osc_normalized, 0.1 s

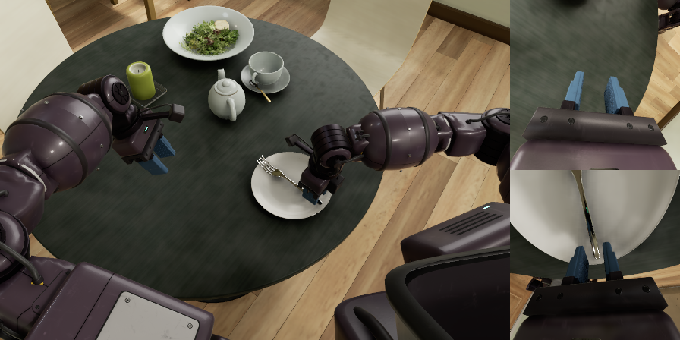R 650 49 44, 4 3 -100, 65 -76 0, 26. L 690 384 172, -16 -43 -89, -94 34 0, 36. Camera 167 293 820, 59 -12 -80, -16 -99 3

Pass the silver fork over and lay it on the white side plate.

[-0.026, -0.024, 0.106, 0.000, 0.000, 0.000, 0.44, 0.000, 0.000, 0.000, 0.000, 0.000, 0.000, 0.23]
